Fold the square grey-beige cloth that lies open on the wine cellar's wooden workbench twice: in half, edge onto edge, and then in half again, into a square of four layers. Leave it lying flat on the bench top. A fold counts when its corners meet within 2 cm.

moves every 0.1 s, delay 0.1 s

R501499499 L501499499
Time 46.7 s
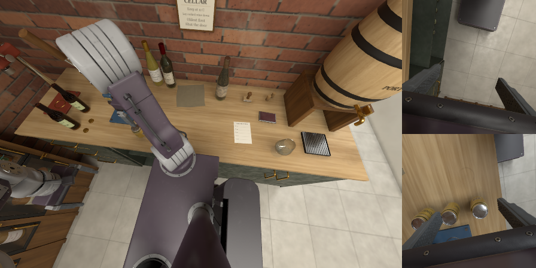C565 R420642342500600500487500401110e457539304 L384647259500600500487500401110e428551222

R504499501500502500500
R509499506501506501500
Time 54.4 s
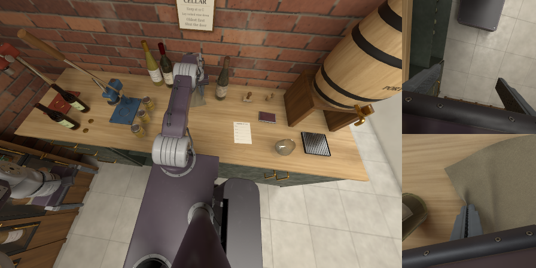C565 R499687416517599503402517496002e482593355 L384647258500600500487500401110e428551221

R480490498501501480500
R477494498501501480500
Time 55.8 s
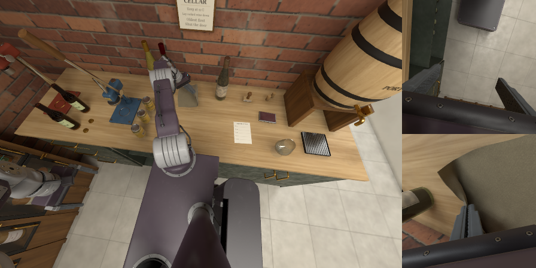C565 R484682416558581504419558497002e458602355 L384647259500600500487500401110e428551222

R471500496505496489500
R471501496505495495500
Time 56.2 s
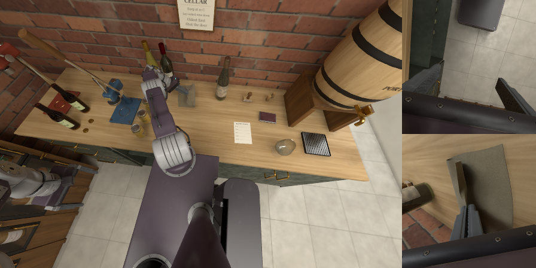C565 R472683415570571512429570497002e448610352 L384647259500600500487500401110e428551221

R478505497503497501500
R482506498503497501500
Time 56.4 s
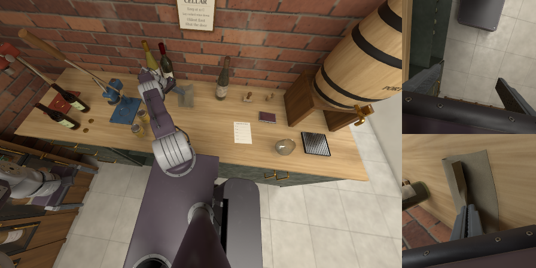C565 R466684414569571515429570497002e445612350 L384647259500600500487500401110e428551222

R489504498
hold
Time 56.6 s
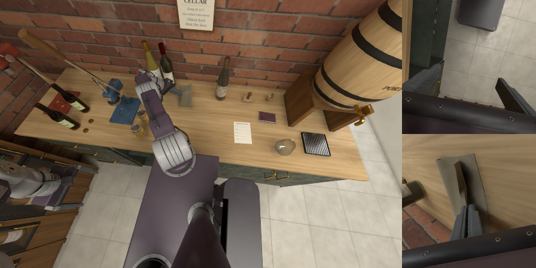C565 R462686414569570518429570497002e442612349 L384647259500600500487500401110e428551222

hold
hold
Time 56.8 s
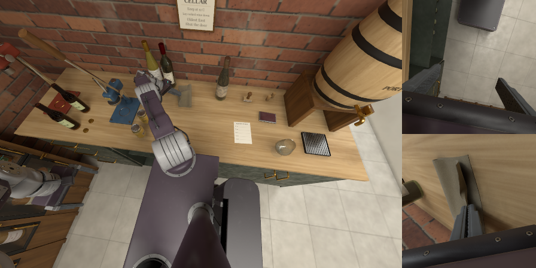C565 R461686414568571519428570497002e442613349 L384647259500600500487500401110e428551222

hold
hold
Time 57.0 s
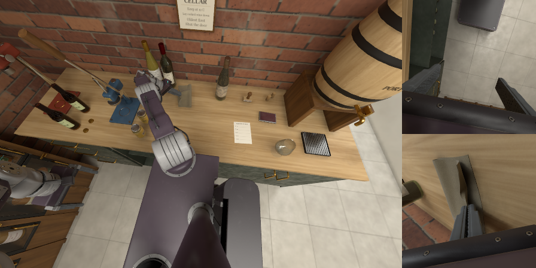C565 R461686414568571519428570497002e442613349 L384647259500600500487500401110e428551222

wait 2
R502499498
hold
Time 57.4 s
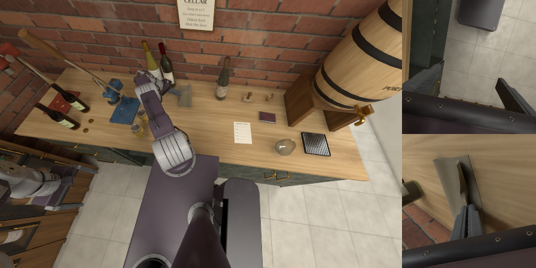C565 R461686414568571519428570497002e442613349 L384647259500600500487500401110e428551222

R502498498
hold
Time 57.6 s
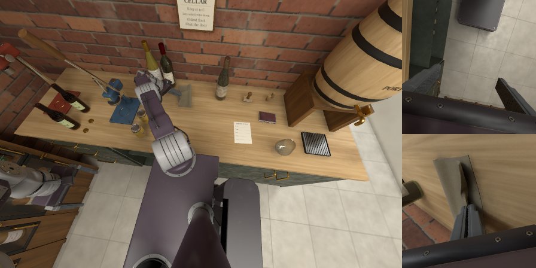C565 R461686414568571519428570497002e442613349 L384647259500600500487500401110e428551222

hold
hold
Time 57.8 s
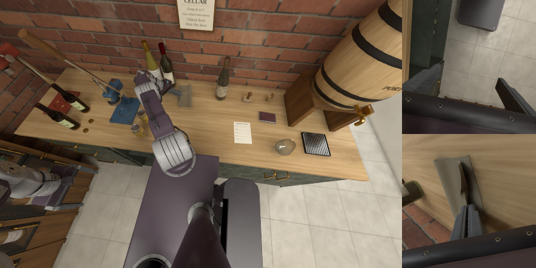C565 R461686414568571519428570497002e442613349 L384647259500600500487500401110e428551222

R501498498500500500520
R500497498
hold
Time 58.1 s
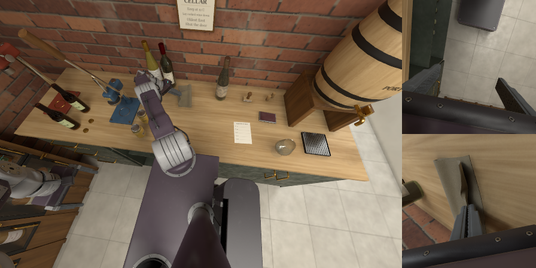C565 R461686414568571519428570497005e442612349 L384647259500600500487500401110e428551222

R500497498501500500504
R500495498
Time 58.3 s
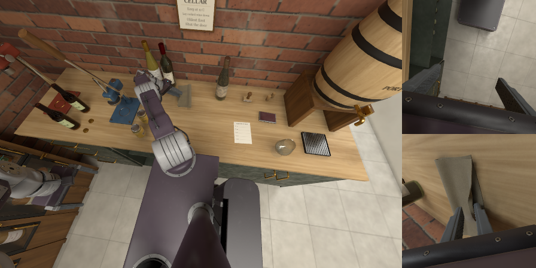C565 R461686414568571519428570497022e442612349 L384647259500600500487500401110e428551222

R498492498499498500500
R498489497495491502500
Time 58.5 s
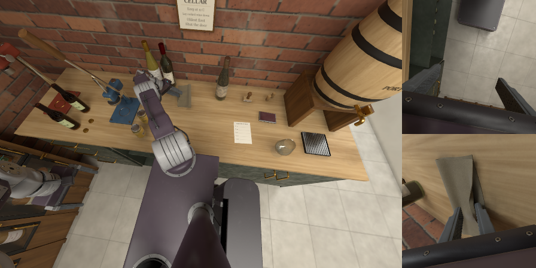C565 R461685414568571519428570498026e442611349 L384647259500600500487500401110e428551222

R498486496492484505503
R499484491489478507500
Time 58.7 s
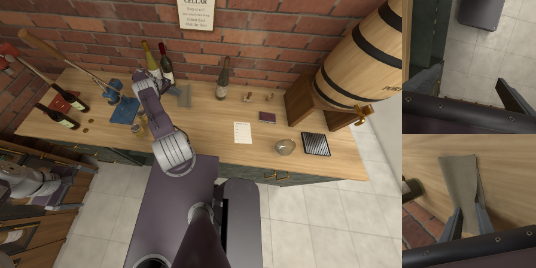C565 R460683414567572521428569491026e442605349 L384647259500600500487500401110e428551221

R501484487487475509500
R504487483485474509500
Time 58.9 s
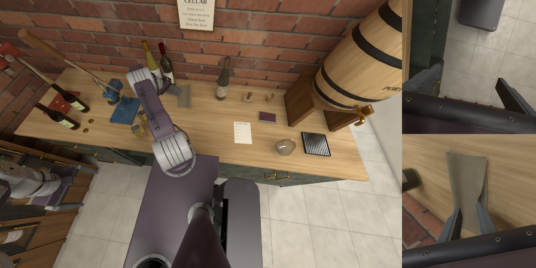C565 R460680412560576525428565475029e443592348 L384647259500600500487500401110e428551221

R506490482485473509504
R508493482485473508500
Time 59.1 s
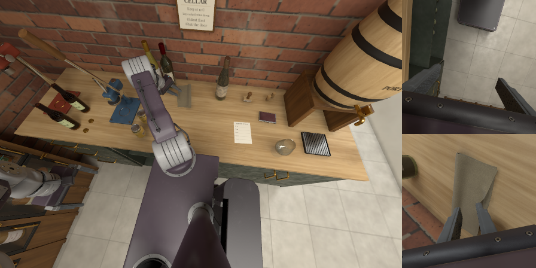C565 R460677410549583528431556455029e447580346 L384647259500600500487500401110e428551222

R509494482486474508500
R510496482486474509500
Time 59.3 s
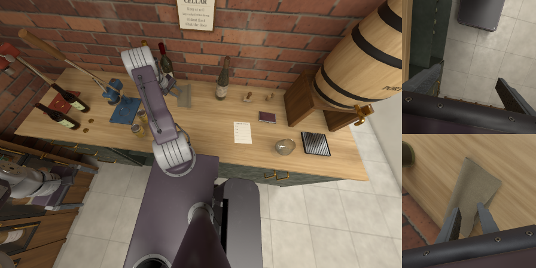C565 R461676406539588528439547436033e452572344 L384647259500600500487500401110e428551222

R510497482485474509504
R511498482485473508500
